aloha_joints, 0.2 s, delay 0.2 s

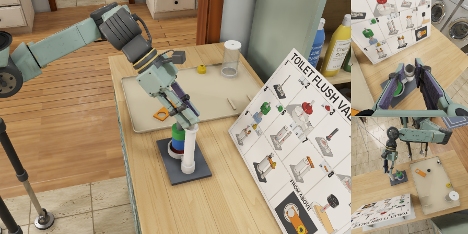R joints -18 102 64 106 104 83 -58, 700 -369 1047, 52 -45 -72, -57 -81 9, 25. Torso joints 579. Base. Camera 513 -931 1565, 19 72 -66, 97 -25 1
[-0.311, 1.785, 1.122, 1.855, 1.817, 1.443, -1.008, 0.21, 0.579, 0.000, 0.000, 0.000]

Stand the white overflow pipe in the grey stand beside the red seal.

[-0.285, 1.811, 1.149, 1.860, 1.839, 1.461, -1.020, 0.13, 0.579, 0.000, 0.000, 0.000]
